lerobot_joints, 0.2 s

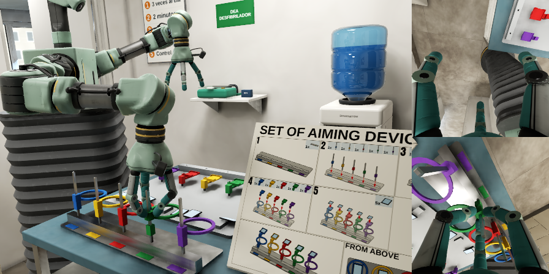R joints 58 82 -61 75 -131 112 -33, 358 -652 102, -11 -2 -99, -97 21 11, 15, tips 0 -17 146, 12 7 145, -14 7 145. L joints 111 23 -89 102 -109 116 -49, 449 64 307, 0 0 -100, 0 -100 0, 142, tips 0 82 147, 71 -41 147, -71 -41 147. Torso joints 425. Base. Camera 455 -1375 407, 4 98 -21, 100 -6 -6
{"right_j1.pos": 57.8, "right_j2.pos": 82.5, "right_j3.pos": -61.5, "right_j4.pos": 75.0, "right_j5.pos": -131.4, "right_j6.pos": 111.9, "right_j7.pos": -32.7, "right_grip.pos": 11, "right_thumb_x.pos": 0.0, "right_thumb_y.pos": -16.7, "right_thumb_z.pos": 145.5, "right_index_x.pos": 12.3, "right_index_y.pos": 7.2, "right_index_z.pos": 144.9, "right_middle_x.pos": -14.1, "right_middle_y.pos": 7.2, "right_middle_z.pos": 145.0, "left_j1.pos": 110.5, "left_j2.pos": 23.1, "left_j3.pos": -89.2, "left_j4.pos": 101.6, "left_j5.pos": -108.6, "left_j6.pos": 116.2, "left_j7.pos": -49.3, "left_grip.pos": 100, "left_thumb_x.pos": 0.0, "left_thumb_y.pos": 82.0, "left_thumb_z.pos": 146.6, "left_index_x.pos": 71.1, "left_index_y.pos": -41.0, "left_index_z.pos": 146.5, "left_middle_x.pos": -71.1, "left_middle_y.pos": -41.0, "left_middle_z.pos": 146.5, "t1.pos": 424.9, "forward.pos": 0.0, "left.pos": 0.0, "turn_left.pos": 0.0}

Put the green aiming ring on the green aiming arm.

{"right_j1.pos": 56.1, "right_j2.pos": 82.0, "right_j3.pos": -61.5, "right_j4.pos": 74.5, "right_j5.pos": -129.9, "right_j6.pos": 109.1, "right_j7.pos": -31.3, "right_grip.pos": 0, "right_thumb_x.pos": 0.0, "right_thumb_y.pos": -13.2, "right_thumb_z.pos": 144.1, "right_index_x.pos": 9.1, "right_index_y.pos": 4.9, "right_index_z.pos": 143.5, "right_middle_x.pos": -10.6, "right_middle_y.pos": 4.6, "right_middle_z.pos": 143.0, "left_j1.pos": 110.5, "left_j2.pos": 23.2, "left_j3.pos": -89.2, "left_j4.pos": 101.6, "left_j5.pos": -108.6, "left_j6.pos": 116.2, "left_j7.pos": -49.3, "left_grip.pos": 100, "left_thumb_x.pos": 0.0, "left_thumb_y.pos": 82.0, "left_thumb_z.pos": 146.6, "left_index_x.pos": 71.1, "left_index_y.pos": -41.1, "left_index_z.pos": 146.5, "left_middle_x.pos": -71.1, "left_middle_y.pos": -41.0, "left_middle_z.pos": 146.5, "t1.pos": 424.9, "forward.pos": 0.0, "left.pos": 0.0, "turn_left.pos": 0.0}
